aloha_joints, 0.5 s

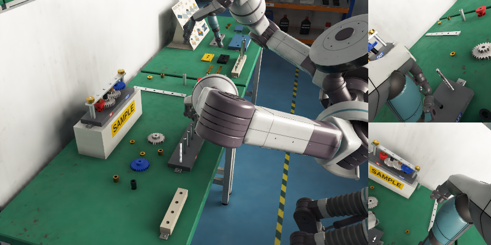R joints 134 37 -52 109 73 -115 61, 683 -118 371, 0 0 -100, 100 0 0, 119, tips 21 -13 152, 30 130 154, 6 130 155. L joints -20 139 59 128 61 -48 75, 666 24 74, 8 -5 -100, -89 45 -10, 0, tips 24 -42 133, 28 -67 136, 9 -56 79. Torso joints 280. Base. Camera 266 1194 877, 30 -78 -55, -93 -36 0
[-0.357, 2.423, 1.021, 2.232, 1.071, -0.835, 1.301, 0.00, 0.024, -0.042, 0.133, 0.028, -0.067, 0.136, 0.009, -0.056, 0.079, 2.338, 0.640, -0.900, 1.904, 1.271, -2.010, 1.058, 1.00, 0.021, -0.013, 0.152, 0.030, 0.130, 0.154, 0.006, 0.130, 0.155, 0.280, 0.000, 0.000, 0.000]

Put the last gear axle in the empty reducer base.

[-0.374, 2.424, 1.015, 2.233, 1.047, -0.831, 1.316, 0.00, 0.025, -0.047, 0.131, 0.028, -0.061, 0.133, 0.009, -0.056, 0.079, 2.338, 0.640, -0.900, 1.903, 1.271, -2.010, 1.058, 1.00, 0.021, -0.013, 0.152, 0.030, 0.130, 0.154, 0.006, 0.130, 0.155, 0.280, 0.000, 0.000, 0.000]
